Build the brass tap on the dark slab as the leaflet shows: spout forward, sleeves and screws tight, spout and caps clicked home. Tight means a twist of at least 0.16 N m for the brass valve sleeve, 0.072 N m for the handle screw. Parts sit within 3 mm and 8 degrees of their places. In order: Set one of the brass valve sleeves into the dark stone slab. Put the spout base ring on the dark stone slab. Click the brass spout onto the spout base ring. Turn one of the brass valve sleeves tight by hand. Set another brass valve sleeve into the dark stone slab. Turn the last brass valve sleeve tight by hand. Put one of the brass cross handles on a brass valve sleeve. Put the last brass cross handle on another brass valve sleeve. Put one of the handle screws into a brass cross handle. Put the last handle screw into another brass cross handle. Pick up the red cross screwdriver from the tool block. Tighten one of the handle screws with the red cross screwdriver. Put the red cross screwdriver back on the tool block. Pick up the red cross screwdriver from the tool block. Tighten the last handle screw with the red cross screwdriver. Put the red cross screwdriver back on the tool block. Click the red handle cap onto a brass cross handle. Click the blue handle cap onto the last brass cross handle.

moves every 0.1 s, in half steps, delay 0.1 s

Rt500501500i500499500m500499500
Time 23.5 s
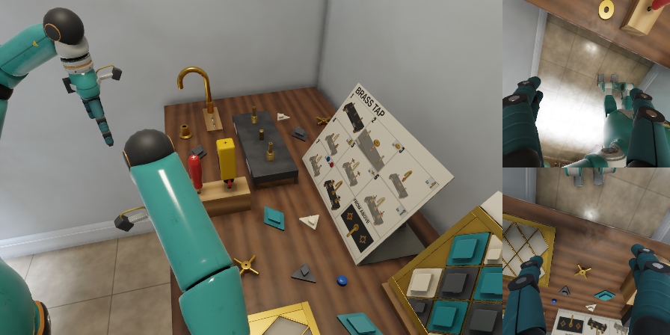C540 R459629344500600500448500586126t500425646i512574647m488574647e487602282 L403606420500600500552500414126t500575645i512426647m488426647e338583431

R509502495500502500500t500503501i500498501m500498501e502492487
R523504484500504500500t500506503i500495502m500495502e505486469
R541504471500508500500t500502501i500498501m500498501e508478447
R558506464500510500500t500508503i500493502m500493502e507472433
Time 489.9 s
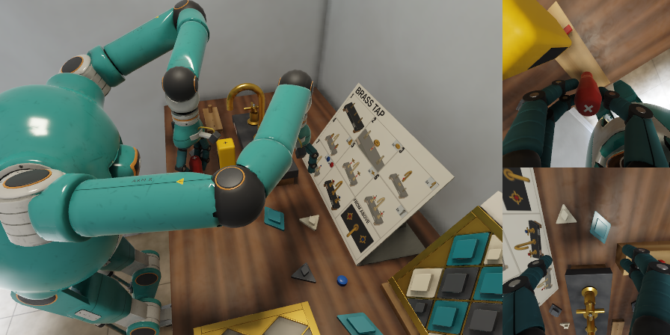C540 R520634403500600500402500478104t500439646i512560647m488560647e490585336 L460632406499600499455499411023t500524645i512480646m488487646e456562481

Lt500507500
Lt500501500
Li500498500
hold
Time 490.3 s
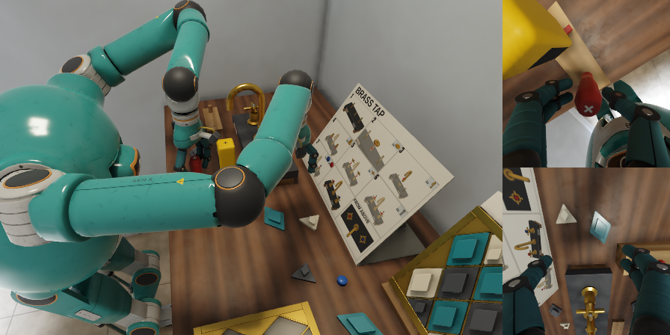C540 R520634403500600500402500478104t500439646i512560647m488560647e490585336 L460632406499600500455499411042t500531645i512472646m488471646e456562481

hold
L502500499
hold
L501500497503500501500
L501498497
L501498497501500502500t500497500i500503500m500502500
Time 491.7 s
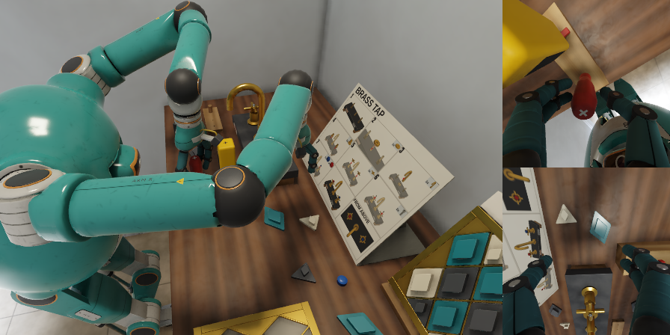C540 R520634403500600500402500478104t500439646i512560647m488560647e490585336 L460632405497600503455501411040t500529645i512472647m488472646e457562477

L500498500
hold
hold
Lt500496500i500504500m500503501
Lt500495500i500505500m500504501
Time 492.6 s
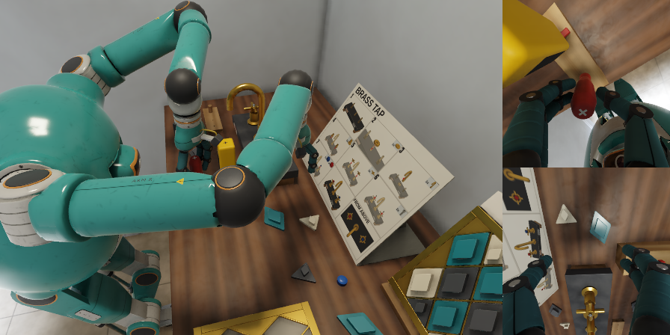C540 R520634403500600500402500478104t500439646i512560647m488560647e490585336 L460631405497600503455501411027t500522645i512478647m488478647e457562477

Lt500495500i500505500m500505500
Lt500500501i500505500m500506500
Lt500495499i500504499m500504499
Lt500484494i500511496m500511496
Lt500474487i500518492m500518492
Lt500473486i500521491m500520491
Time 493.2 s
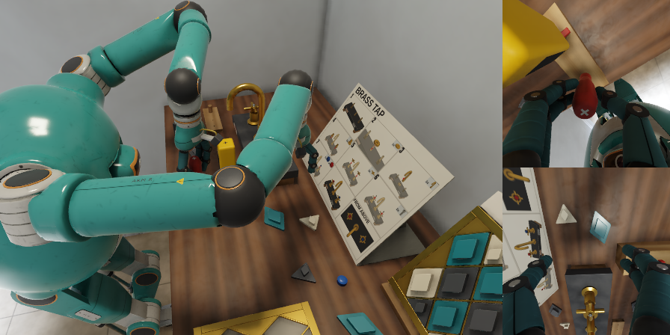C540 R520634403500600500402500478104t500439646i512560647m488560647e490585336 L460631405497600503455501411020t500519646i512481647m488482647e457562477

Lt500473486i500522491m500521491
L500498500
L500484500
L500468500
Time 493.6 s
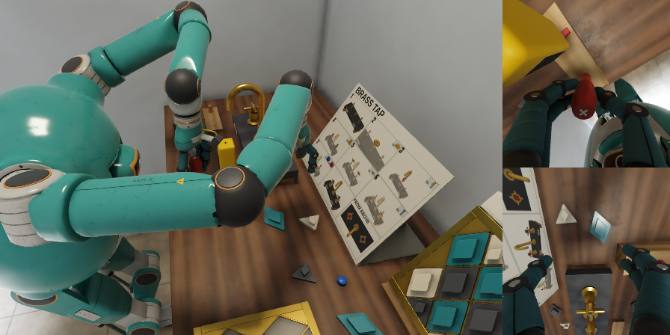C540 R520634403500600500402500478104t500439646i512560647m488560647e490585336 L460630405497600503455501411018t500518645i512482646m488483646e457561477

L502454499
L502446499e487472501
L500442500
L500444500
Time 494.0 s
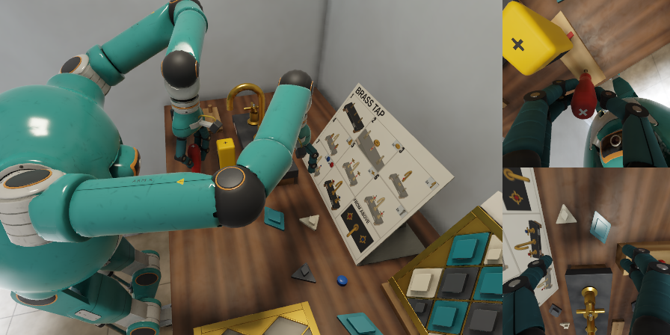C540 R520634403500600500402500478104t500439646i512560647m488560647e490586336 L461619405497600503455501411018t500518645i512482646m488483646e454556477

L501452502
L499466503
L498482501
hold
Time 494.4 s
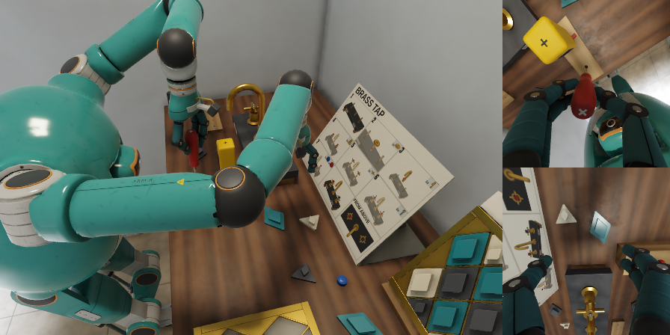C540 R520633403500600500402500478104t500439646i512560647m488560647e490586336 L460611405497600503455501411018t500517645i512481646m488483646e452553478

hold
R503500501 L500496507500492500500
R507500500t500504500i500497500m500497500 L496492516500484500500
R511498503t500503500 L493490523500478500500
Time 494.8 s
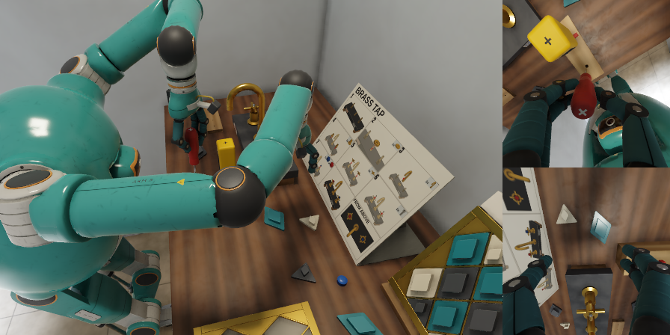C540 R521634403500600500402500478102t500440646i512560647m488560647e490586336 L460610407497600502460501408018t500517645i512481646m488483646e451552479

R514498504t500503500m500498500 L490488527499472498500e479482527
R516498504t500508501i500494501m500494501 L489486529499466498500
R516500504t500502500i500495500m500496500 L489484532499462498500
R515504505t500501500i500495500m500496500 L488486535499462498500
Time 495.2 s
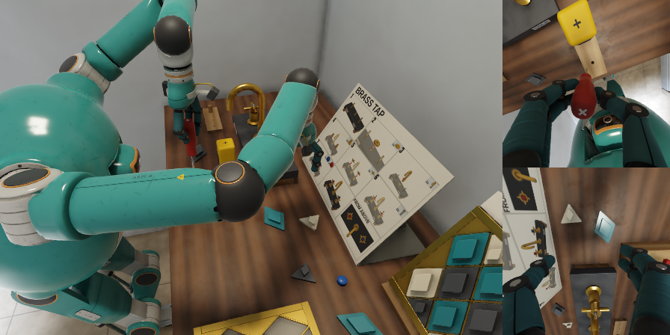C540 R524633404500600500402500478091t500446646i512554647m488554647e490585338 L458608413498600501484501401018t500517645i512481646m488483646e446549486

R516502504t500504499i500496499m500497499 L488484535499462498500
R516500504t500507500i500495500m500496500 L488486535499462498500
R516500504t500509500i500495500m500493500 L490488534500462500500
R518500503t500506500i500494500m500495500 L491492536500462500500e466486529
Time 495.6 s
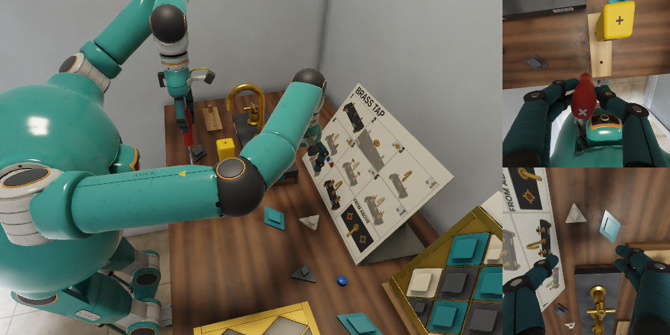C540 R528633405500600500402500478081t500452646i512549647m488550647e490585341 L455605421499600500513500401018t500517645i512481646m488483646e440547494

R519500505i500495500m500492500 L491494536502464499500
R519500505t500505500i500495500m500496500 L489492537502464499500
R518500503t500506500i500495500m500495500 L490490538500462500500
R518502503t500506500i500495500m500495500 L491490540501462502500
